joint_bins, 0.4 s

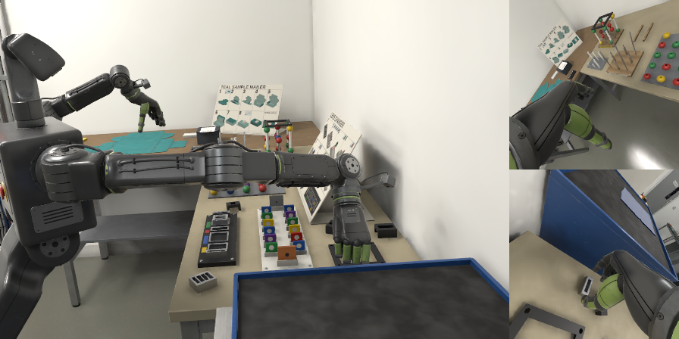R joints 92 40 -115 35 -101 96 -60, 529 -564 45, 0 0 -100, -59 -81 0, 37, tips 15 11 124, 15 82 125, 7 43 74, -10 40 66, -21 39 60. L joints 100 73 -76 103 70 -89 49, 490 417 242, 0 0 -100, -92 -39 0, 96, tips 15 12 123, 21 -106 124, 4 -106 125, -13 -107 122, -28 -104 102. Torso joints 389. Base. Camera -156 -1172 558, 55 79 -29, 81 -58 -6

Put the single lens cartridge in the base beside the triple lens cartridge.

119 127 129 128 129 122 133 97 128 128 128 128 128 128 128 128 128 128 128 128 128 128 128 128 128 128 128 128 128 128 255 128 128 128 128 128 128 128 128 128 128 128 128 128 128 128 128 128 128 128
